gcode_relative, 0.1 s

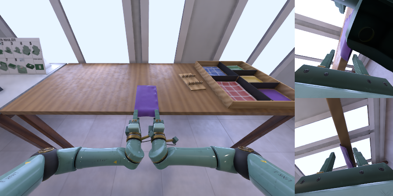R 568 -49 -1, 100 1 -7, -7 5 -100, 56. L 568 60 -2, 100 0 -6, -6 -6 -100, 56. Base. Head 0 42. Camera 219 0 448, 74 0 -67, 0 -100 0

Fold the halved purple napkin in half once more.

T1 G91 G1 X2.9 Y-0.6 Z-0.7
T2 G91 G1 X2.3 Y0.1 Z0.9 A0.0 B-0.5 C0.0 S56.0
